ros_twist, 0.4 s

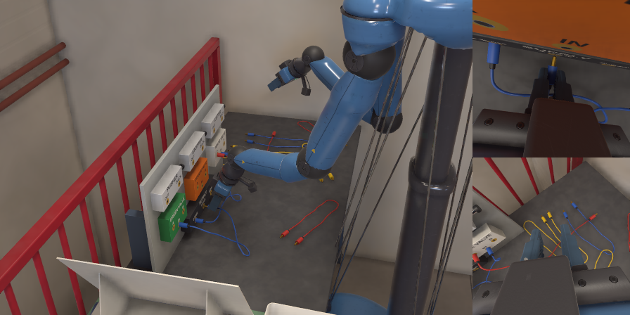R 428 -398 336, 65 -35 -67, -47 -88 0, 28. L 548 1 58, 42 1 -91, 1 -100 0, 12. Base. Camera 32 1381 1157, 25 -81 -53, -96 -28 -3

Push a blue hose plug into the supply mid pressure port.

right_twist: {linear: {x: 0.000, y: 0.000, z: 0.000}, angular: {x: 0.00, y: 0.00, z: 0.00}}
right_gripper: {position: 0.028}
left_twist: {linear: {x: 0.026, y: 0.001, z: 0.000}, angular: {x: 0.00, y: 0.00, z: 0.00}}
left_gripper: {position: 0.000}
cmd_vel: {linear: {x: 0.000, y: 0.000}, angular: {z: 0.000}}
